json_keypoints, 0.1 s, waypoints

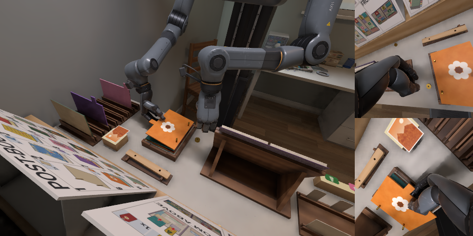R 475 -75 71, -15 90 -41, 17 -39 -91, 10, tips 16 33 124, 25 62 124, 6 56 123, -13 42 58. L 447 96 141, -39 -20 -90, -71 -55 43, 10, tips 17 -33 124, 25 -60 124, 6 -61 125, -14 -61 121. Base. Camera 861 274 513, -64 -43 -64, -61 79 8
{"right": {"points": [493.1, -182.8, 120.4, 472.6, -69.0, 84.8, 477.6, -80.6, 57.7], "thumb": [16.4, 32.9, 123.7], "index": [24.9, 62.3, 124.4], "middle": [5.6, 56.3, 123.2], "ring": [-13.4, 42.0, 58.1]}, "left": {"points": [493.8, 119.9, 248.6, 435.7, 87.7, 147.5, 457.4, 104.4, 134.3], "thumb": [16.6, -33.3, 123.8], "index": [24.7, -59.7, 124.4], "middle": [5.6, -60.6, 124.8], "ring": [-13.8, -61.0, 121.2]}, "base": [0.0, 0.0, 0.000]}

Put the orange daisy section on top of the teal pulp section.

{"right": {"points": [492.9, -183.8, 117.6, 471.3, -67.6, 88.0, 478.2, -83.5, 50.0], "thumb": [16.4, 28.9, 123.7], "index": [24.6, 64.3, 124.4], "middle": [5.6, 69.3, 124.2], "ring": [-13.5, 41.6, 62.3]}, "left": {"points": [494.4, 119.3, 248.3, 436.0, 87.3, 147.3, 457.8, 104.0, 134.0], "thumb": [16.3, -33.4, 123.6], "index": [24.3, -60.0, 124.4], "middle": [5.6, -59.8, 124.1], "ring": [-13.4, -60.9, 121.2]}}
